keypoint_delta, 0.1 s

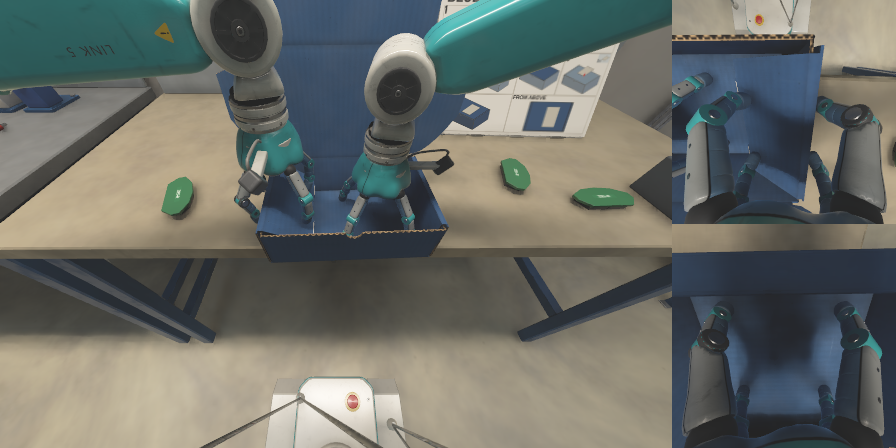R 66 297 267, 0 100 0, -69 0 -73, 126, tips 0 -73 123, 72 0 123, 0 73 123, -73 0 123. L -85 250 260, 0 100 0, -68 0 -73, 85, tips 0 48 123, 53 0 123, 0 -50 123, -49 0 123. Base. Head 0 50. Camera 1109, 0 77 64, 100 0 0

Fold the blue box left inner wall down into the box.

R501510499493500493505499506t500505502i488500504m500491503r502500501 L499502502513499513487500485t500489500i489500500m500512500r511500500 B500500500
